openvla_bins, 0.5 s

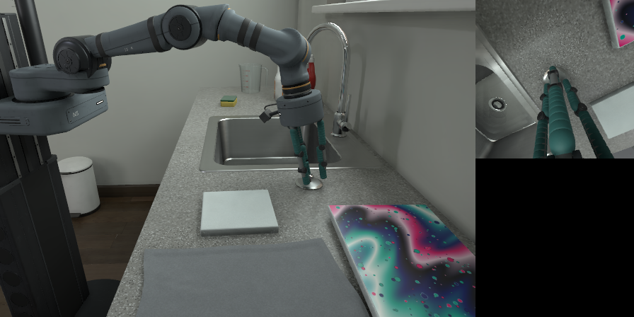R 181 38 827, 23 91 33, 26 27 -93, 37. Base. Camera 1300, -2 -92 -39

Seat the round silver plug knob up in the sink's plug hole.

123 127 128 129 126 133 73 128 128 128
